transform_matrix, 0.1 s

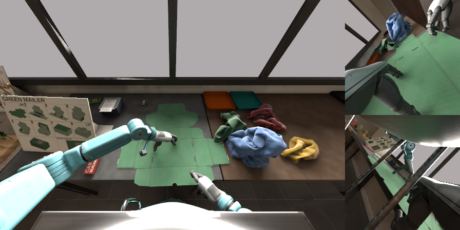R 239 -104 852, 40 29 -87, 71 50 50, 28, tips 16 17 107, 16 76 107, 6 44 74. L 405 40 869, 0 0 -100, -35 94 0, 96, tips 16 12 123, 21 -101 126, 4 -107 125. Base. Head 0 49. Camera 118 0 1452, 66 0 -75, 0 -100 0
right matrix: -0.579 0.708 0.404 0.239 0.815 0.500 0.292 -0.104 0.004 0.499 -0.867 0.852; gripper: 0.028; thumb: 0.016 0.017 0.107; index: 0.016 0.076 0.107; middle: 0.006 0.044 0.074
left matrix: -0.937 -0.348 0.001 0.405 -0.348 0.937 -0.002 0.040 0.000 -0.002 -1.000 0.869; gripper: 0.096; thumb: 0.016 0.012 0.123; index: 0.021 -0.101 0.126; middle: 0.004 -0.107 0.125
base: 0.000 0.000 0.000
head: 0.002 0.850

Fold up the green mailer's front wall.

right matrix: -0.579 0.708 0.404 0.244 0.815 0.501 0.291 -0.101 0.004 0.497 -0.867 0.843; thumb: 0.016 0.017 0.106; index: 0.016 0.077 0.108; middle: 0.006 0.044 0.075
left matrix: -0.937 -0.348 0.001 0.405 -0.348 0.937 -0.002 0.040 0.000 -0.002 -1.000 0.866; thumb: 0.015 0.012 0.123; index: 0.021 -0.105 0.124; middle: 0.004 -0.106 0.125
head: 0.004 0.849
